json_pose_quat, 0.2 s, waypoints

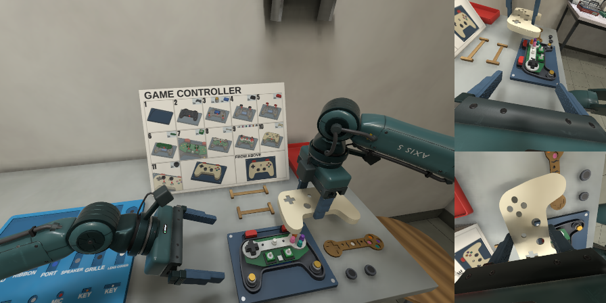R 435 -194 83, 0 0 -100, -99 -17 0, 69. L 337 29 62, 14 -85 -50, -99 -16 0, 110. Base. Head 0 36. Camera 117 0 449, 81 0 -58, 0 -100 0
{"right": {"position": [0.435, -0.194, 0.083], "rotation": [0.001, -0.764, 0.645, -0.002], "gripper": 0.069}, "left": {"position": [0.337, 0.029, 0.062], "rotation": [0.323, 0.660, -0.561, 0.381], "gripper": 0.110}, "base": [0.000, 0.000, 0.000], "head": [-0.001, 0.620]}

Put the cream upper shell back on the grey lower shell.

{"right": {"position": [0.404, -0.162, 0.082], "rotation": [-0.001, -0.764, 0.645, 0.001], "gripper": 0.059}, "left": {"position": [0.337, 0.029, 0.063]}}
